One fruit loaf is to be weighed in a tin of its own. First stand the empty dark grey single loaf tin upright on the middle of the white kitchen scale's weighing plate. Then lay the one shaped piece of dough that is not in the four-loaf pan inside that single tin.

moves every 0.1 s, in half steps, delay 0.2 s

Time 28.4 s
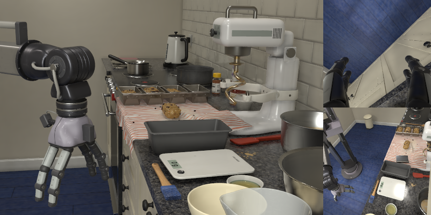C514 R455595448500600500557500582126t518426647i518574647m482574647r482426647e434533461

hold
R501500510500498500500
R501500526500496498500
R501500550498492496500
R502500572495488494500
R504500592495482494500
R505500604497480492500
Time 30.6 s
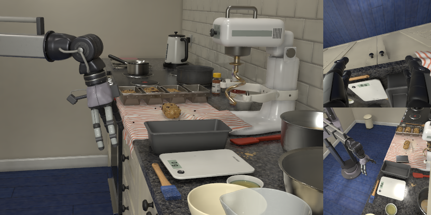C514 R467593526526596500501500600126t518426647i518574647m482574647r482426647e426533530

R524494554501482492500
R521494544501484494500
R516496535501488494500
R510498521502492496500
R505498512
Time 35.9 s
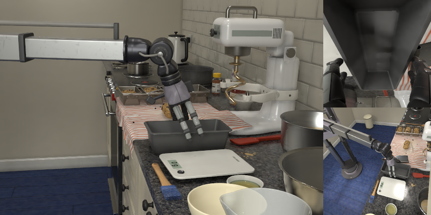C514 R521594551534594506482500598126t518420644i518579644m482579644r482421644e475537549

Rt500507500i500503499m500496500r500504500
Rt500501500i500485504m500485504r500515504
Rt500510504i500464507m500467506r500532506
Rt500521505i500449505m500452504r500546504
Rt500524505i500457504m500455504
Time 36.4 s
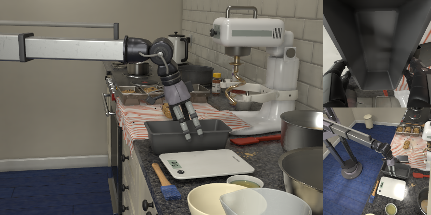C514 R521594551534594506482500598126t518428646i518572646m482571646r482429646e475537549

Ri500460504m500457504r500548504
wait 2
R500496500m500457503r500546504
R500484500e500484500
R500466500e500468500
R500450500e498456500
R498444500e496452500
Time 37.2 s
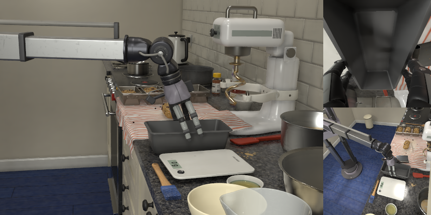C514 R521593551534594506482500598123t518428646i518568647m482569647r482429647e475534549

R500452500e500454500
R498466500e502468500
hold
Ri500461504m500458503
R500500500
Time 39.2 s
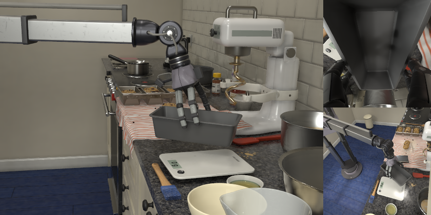C514 R526582536532594487537500593124t518428646i518568647m482569647r482429647e481524547

R514498464500540500500
R512498466500538500500
R512498466500540500500
R514498466500540500500
R514498466500540500500
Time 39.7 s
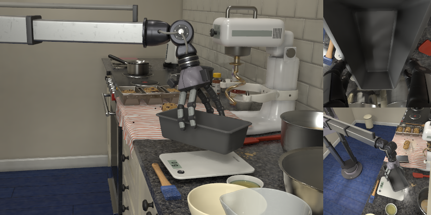C514 R530582526525594476570500572124t518428646i518568647m482569647r482429647e491524543

R514500466500538500500t500525505i500463504m500459504
R512498466498540500500
R513498470498536500500
R511500473500532500500
R510500477500526500500
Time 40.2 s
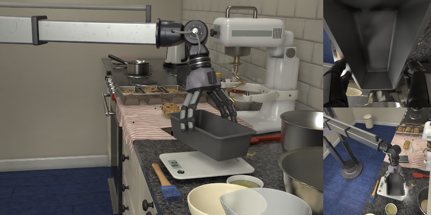C514 R533582518516594469589500546124t518429646i518568647m482569647r482429647e499524540

R506500481500520500500
R503498490500512500500
R502498496500506500500
R500498498
hold
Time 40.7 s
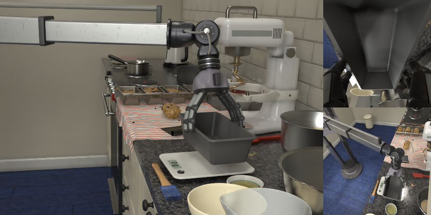C514 R535582513509594467597500526124t518429646i518568647m482569647r482429647e505524536

hold
hold
R500502500
R500514500e500518502
R500530500e500532502
R500542502e500542502
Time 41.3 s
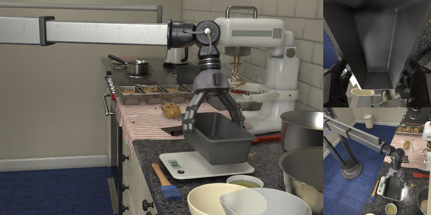C514 R535583512509594466597500525124t518429646i518568647m482569647r482429647e505525536

R500538502e500540502
R498522500e500526502
R498506500t500525505i500464504m500460504e500510500
Rr500547503e500502500
Rr500546504
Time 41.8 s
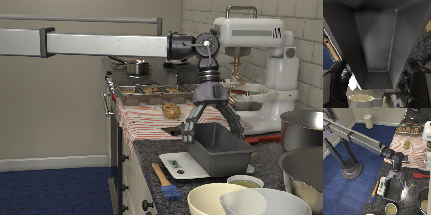C514 R535590513509594466597500525124t518429646i518568647m482569647r482430647e505532536

hold
Rt500523505i500466504m500462504r500543504
R500502500t500511503i500484504m500482504r500520505
Rt500499500i500500501m500500501r500500501
Ri500501500m500501500r500499500
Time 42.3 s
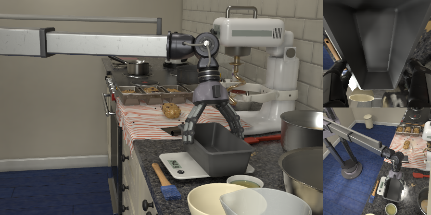C514 R535590513509594466597500525124t518429646i518569647m482570647r482429647e505532536

Rt500499500i500500501m500501500r500499500
Rt500499500i500500501m500501500r500499500
Rt500498500i500501501m500502500r500498500
Rt500492497i500508497m500509496r500491496
Rt500491495i500510495r500492495
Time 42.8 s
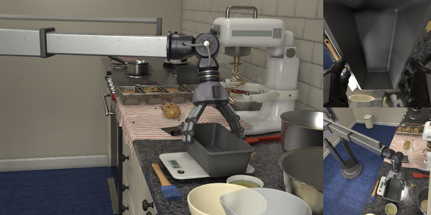C514 R535590513509594467597500525126t518425645i518574646m482573647r482426646e505532536

Ri500510494m500507496r500494496
Rt500498498i500504497
Rt500501501i500500499
Rt500502501i500498501
hold
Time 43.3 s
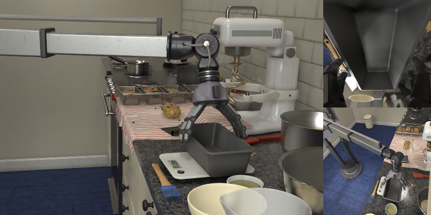C514 R535590513509594466597500525126t518416641i518584641m482581642r482418642e505532536

hold
hold
R500498500
R500488500e500488500
R500472500e500472500
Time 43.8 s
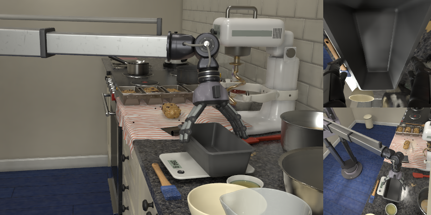C514 R535590513509594466597500525126t518418642i518582642m482582642r482418642e505532536

R500458500e500460500
R500454500e500454500
R500460500e500462500
R500478500e500478500
hold
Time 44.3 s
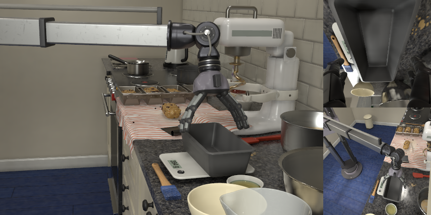C514 R535582513509594466597500525126t518418642i518582642m482582642r482418642e505525536

hold
R495502513t500501501i500498501m500498501r500501501
R487502530500502498500t500506504i500493504m500492504r500506504
R478500555t500511505i500488505m500488505r500511505
R472500575502502498500t500511504i500488504m500488504r500513504
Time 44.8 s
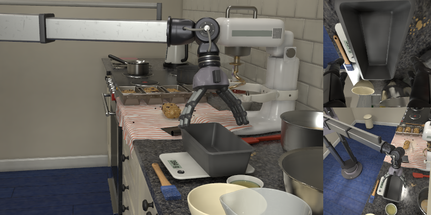C514 R534580515509594466597500525126t518420643i518580643m482580643r482419643e504522539

R466500594t500509502i500490502m500490502r500512502
R463500601502502498500t500504500i500489500m500489500r500511500
R463500607502502498500t500503500i500489500m500489500r500511500
R465500608502504498500t500504500i500489500m500490500r500511500
R470502610502502498500t500509500i500489500m500489500r500512500
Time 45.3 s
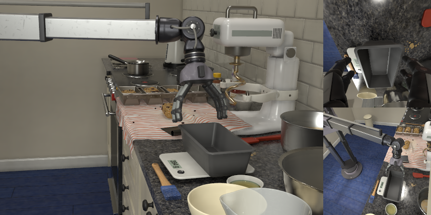C514 R526580538510594467597498523113t518432647i518562647m482561647r482438647e495522559

R472502610502502498500t500510500i500489500m500489500r500511500
R474500609502502498500t500509500i500496500m500496500r500504500
R476500609502504498500t500509500i500496500m500496500r500503500
R478502609502502498500t500509500
R480502611504502498500t501500500i500493500m500494500r500507500
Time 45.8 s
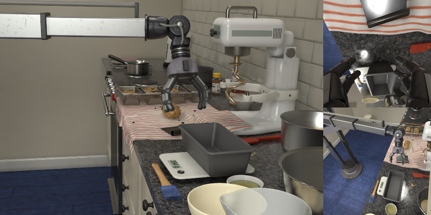C514 R519580564511594468598495521090t518444647i518550647m482550647r482450647e488522579

R482500613504502498500t500508500i500480498m500480498r500520498
R484500610502502498500t500502500i500500499m500500499r500500499
R486500614502502498500t500503499i500505500m500505500r500495500
R488502612502502496500
R490502612502502496500
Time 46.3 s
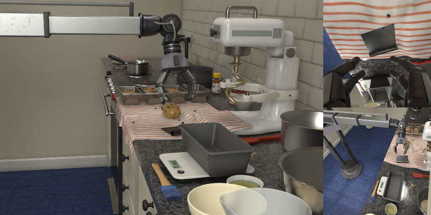C514 R514580593513594469598493519071t519453647i518540646m482540646r482460646e482522605

R492502613502502498500r500498500
R494500613502504498500
R498500613
R499500607502502498500
R500500597502502498500
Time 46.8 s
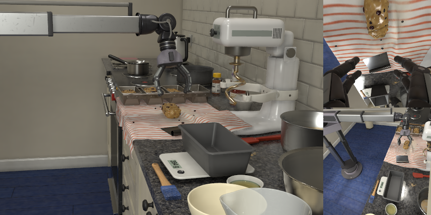C514 R512580622515594470598490516079t519452646i518547647m482548647r482452646e479522630

R500500578
R502500556
R501500532502500500500
R500500516
hold
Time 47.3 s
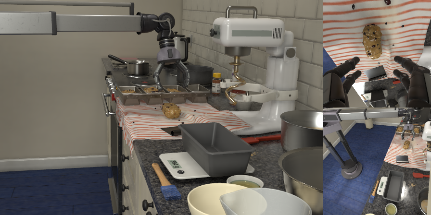C514 R512580643516594471598488515079t519452646i518547647m482548647r482452646e479522652

R500500502
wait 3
R500508498e498508498
R500524498e498524500
R500542500e500538498
R500554502e502546498
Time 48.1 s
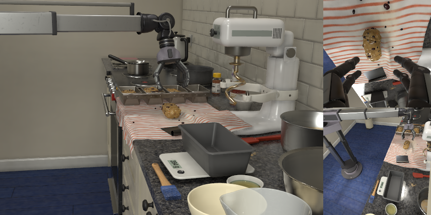C514 R512581644516594471598488515079t519452646i518547647m482548647r482452646e479523652

R500560500e502548496
R500560500e502548496
R500558500498500498500e502546498
R500558500e500546500
R500554500e498546500
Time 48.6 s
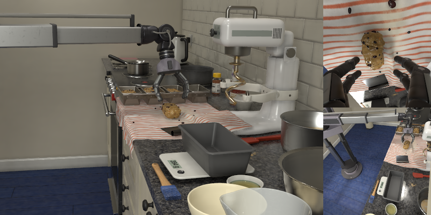C514 R512593643515595472598489515079t519452646i518547647m482548647r482452646e480534652

R500544500e497546506
R500526502e498528504
hold
hold
hold
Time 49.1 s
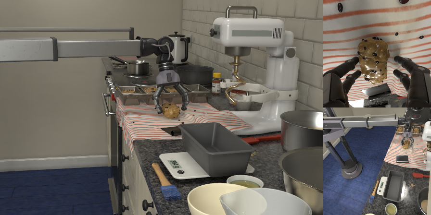C514 R512604644516594471598488515080t519452646i518547647m482548647r482452646e479546652

Rt499501501
hold
hold
hold
hold
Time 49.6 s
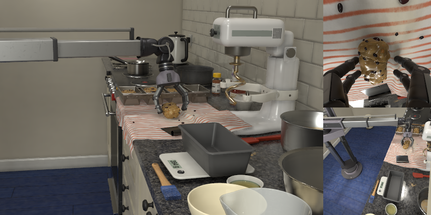C514 R512603644516594471598488515080t518452647i518547647m482548647r482452646e479545652

Rt501517500i500487500m500486500r500513500
Rt501520500m500487500r500512500
Rt501520499i500488500m500488500r500512500
Rt500516499i500490500m500489500r500510500
Ri500490500m500490500r500510500
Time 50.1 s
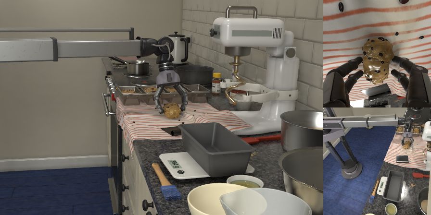C514 R512603644516594471598488515057t519465648i518539647m482538647r482462647e479545652

Ri500490500m500490500r500510500
R502500500i500489499m500489499r500510500
Ri500489499m500489499r500510500
Ri500489499r500510499
Ri500489499m500491499
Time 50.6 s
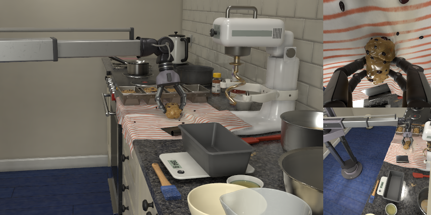C514 R512603644516594471598488515045t518473648i518534648m482531648r482469647e479545652

Ri500489499
hold
hold
R500492500e500492498
R500480500e500480498
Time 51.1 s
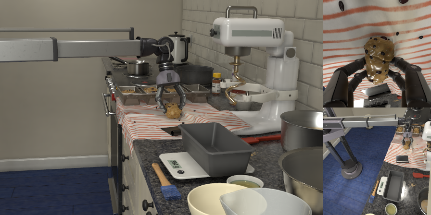C514 R512603644516594471598488515041t518474647i518530648m482529648r482472648e479545652

R500464500e500464498
R500450498e498456502
R498438500e497452506
R498438500e495454507
R500442500e498454504
